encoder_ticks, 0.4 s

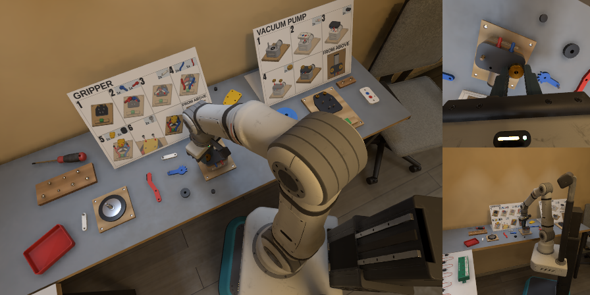R joints 43 4 130 0 46 168, 321 -241 892, 0 0 -100, 52 86 0, 24. Torso joints 380. Base. Camera 196 114 1651, 10 -46 -88, -99 -14 -3
2536,2091,3532,2051,2569,3959,24,380,0,0,2048

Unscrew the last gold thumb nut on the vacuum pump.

2536,2092,3532,2051,2570,3695,19,380,0,0,2048
